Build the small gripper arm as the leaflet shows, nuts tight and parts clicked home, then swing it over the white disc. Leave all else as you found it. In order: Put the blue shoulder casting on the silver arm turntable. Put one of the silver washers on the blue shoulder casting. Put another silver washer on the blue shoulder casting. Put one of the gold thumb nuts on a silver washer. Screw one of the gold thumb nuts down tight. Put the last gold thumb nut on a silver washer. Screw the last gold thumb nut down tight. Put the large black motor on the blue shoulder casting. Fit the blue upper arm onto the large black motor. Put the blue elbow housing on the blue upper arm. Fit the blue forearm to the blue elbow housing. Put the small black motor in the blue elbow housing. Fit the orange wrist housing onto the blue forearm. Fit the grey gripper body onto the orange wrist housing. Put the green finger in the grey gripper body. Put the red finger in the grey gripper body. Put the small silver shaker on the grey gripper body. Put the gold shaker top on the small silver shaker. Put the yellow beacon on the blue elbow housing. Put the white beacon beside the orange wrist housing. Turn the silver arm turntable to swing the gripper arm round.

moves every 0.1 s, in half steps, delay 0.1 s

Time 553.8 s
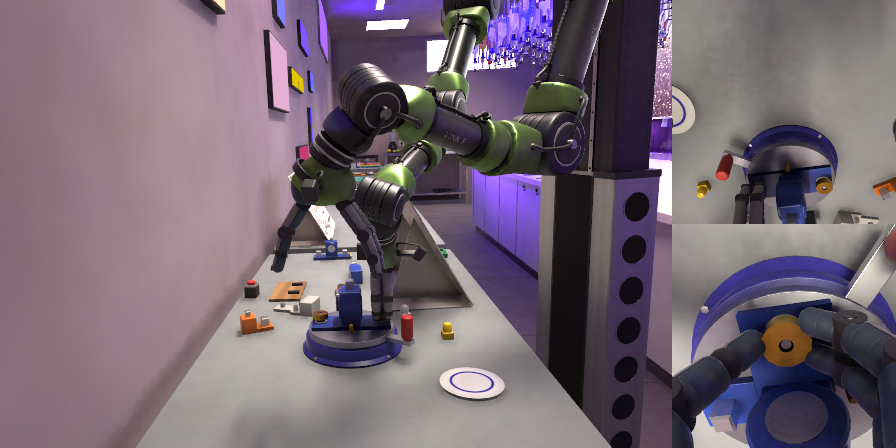C510 R518589480501600500486500401020t500481645i512517646m488518647e557496529 L494549420501600501404500529126t500575645i512426647m488426647e584512457

hold
hold
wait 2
Rt500507498i500494498m500492498
Rt500502499i500498499m500497499
Rt500499500i500501500m500501500
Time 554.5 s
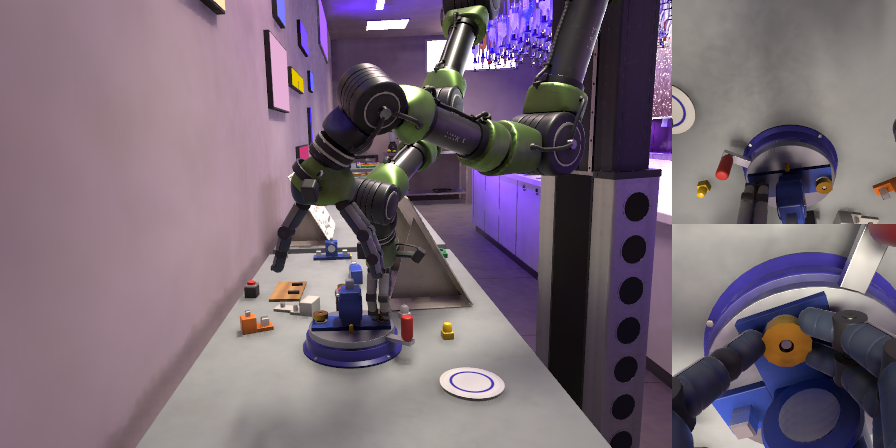C510 R519589480501600500471500404022t500480645i512517646m488519647e555494528 L494549420501600501404500529126t500575645i512426647m488426647e584512457

R502498506t500498500i500502500m500502500
Rt500497500i500504500m500503500
Rt500497500m500503500
Rt500498500i500503500
Rm500502500
R501498502500498500500m500501500
R501498502500484500500
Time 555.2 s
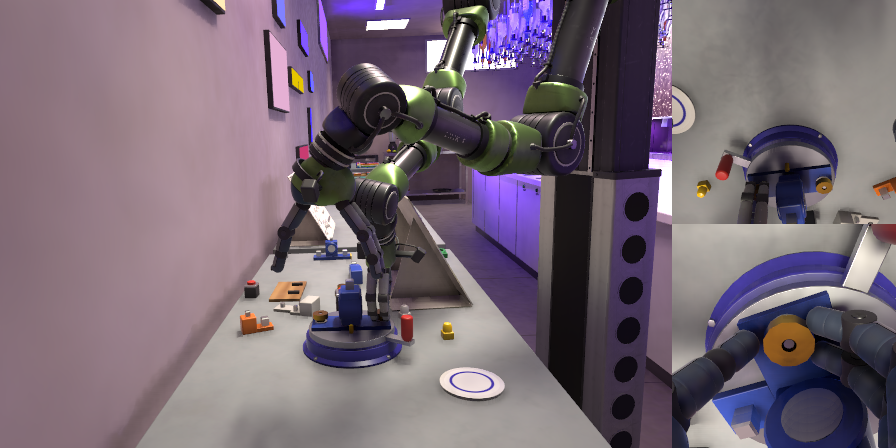C510 R519589480501600500471500404029t500477645i512522646m488523647e555495529 L493549420501600501404500529126t500575645i512426647m488426647e584512457

R501498502500468500500
R503498503500456500500i500501500
R502498501498452501500t500499500
R502498501500450500500i500501500
R503498503500450500500
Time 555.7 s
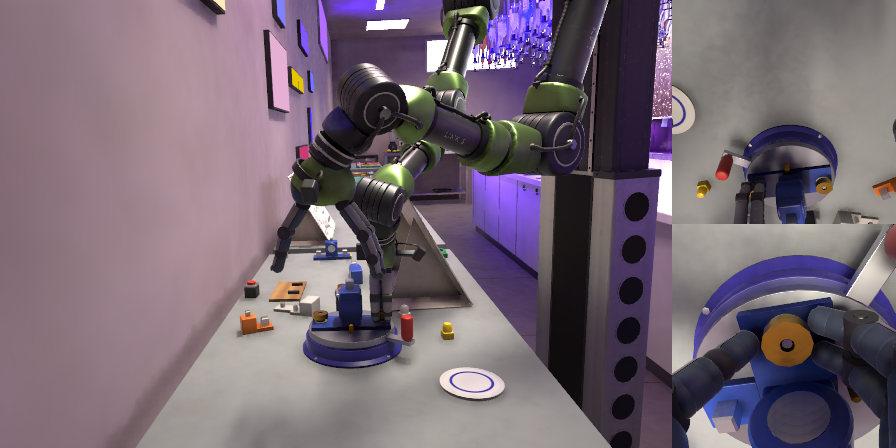C510 R518589480501600500491500400030t500476645i512522646m488523647e558496530 L493549420501600501404500529126t500575645i512426647m488426647e584512457

R501498502500450500500i500501500
R501498504500450500500
R501500504501450502500
R501500504499450502500
R501500504499450502500
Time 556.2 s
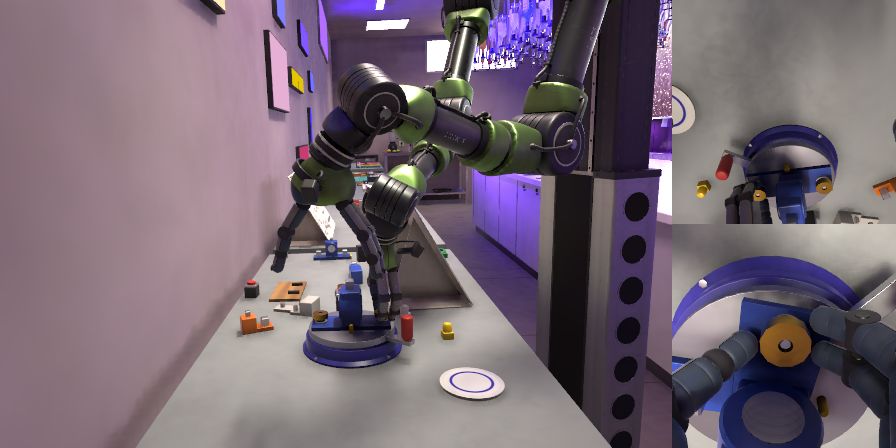C510 R518589480502600501527500404031t500476645i512523646m488523647e562500533 L493549420501600501404500529126t500575645i512426647m488426647e584512457

R501498502500454500500
R501496502500466500500
hold
R501498502
hold
